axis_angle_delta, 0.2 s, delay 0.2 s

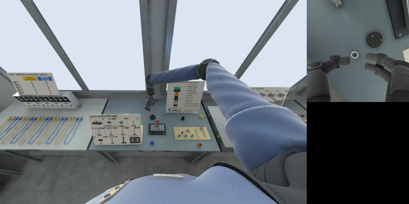R 822 -98 78, -1 1 -100, -79 62 1, 38, tips 0 -31 159, 15 29 160, -15 30 160. Base. Head -9 48. Camera 138 -17 946, 66 -10 -75, -16 -99 0

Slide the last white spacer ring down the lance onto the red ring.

position: 1.9 0.3 -2.3; rotation: -0.26 -0.28 -0.92 1.5; gripper: 3.8; thumb: 0.0 0.0 0.0; index: 0.0 0.0 0.0; middle: 0.0 0.0 0.0
